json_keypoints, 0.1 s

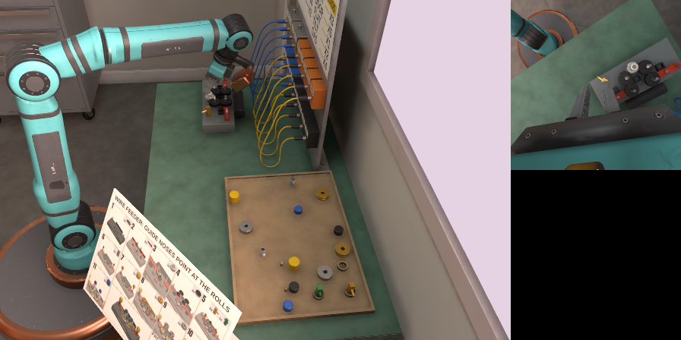R 601 44 179, -32 26 -91, 63 78 0, 24. Base. Camera 192 -1101 1018, 32 63 -71, 90 -44 2
{"arm": {"points": [639.6, 12.1, 287.6, 587.0, 26.6, 178.5, 614.6, 60.7, 178.6]}, "base": [0.0, 0.0, 0.000]}

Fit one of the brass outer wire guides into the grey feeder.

{"arm": {"points": [634.5, 29.0, 291.3, 589.5, 28.8, 177.9, 610.5, 67.3, 177.9]}, "base": [0.0, 0.1, 0.000]}
